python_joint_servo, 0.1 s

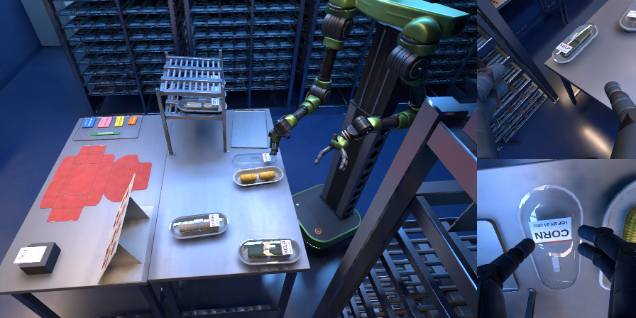R joints -20 -2 89 -34 -107 -48, 428 -167 98, 15 -4 -99, 37 93 2, 50, tips 0 -34 146, 12 33 147, -12 33 147. L joints -6 -43 140 11 -45 81, 381 248 324, 73 46 -51, 32 -88 -34, 116, tips 0 68 146, 12 -66 147, -12 -66 147. Torso joints 833. Base. Camera 1182 935 1289, -31 -65 -69, -90 43 0
right.servo_j([-0.357, -0.038, 1.546, -0.599, -1.862, -0.845])
right.gripper.move(0.050)
right.move_thumb(0.000, -0.034, 0.146)
right.move_index(0.012, 0.033, 0.147)
right.move_middle(-0.012, 0.033, 0.147)
left.servo_j([-0.112, -0.756, 2.450, 0.185, -0.791, 1.418])
left.gripper.move(0.116)
left.move_thumb(0.000, 0.068, 0.146)
left.move_index(0.012, -0.066, 0.147)
left.move_middle(-0.012, -0.066, 0.147)
torso.move(0.833)
base.move(0.000, 0.000, 0.000)

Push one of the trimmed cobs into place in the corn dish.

right.servo_j([-0.358, -0.034, 1.541, -0.599, -1.863, -0.845])
left.servo_j([-0.100, -0.752, 2.448, 0.199, -0.795, 1.402])
left.move_thumb(0.000, 0.067, 0.146)
left.move_index(0.012, -0.066, 0.146)
base.move(0.004, 0.004, 0.009)
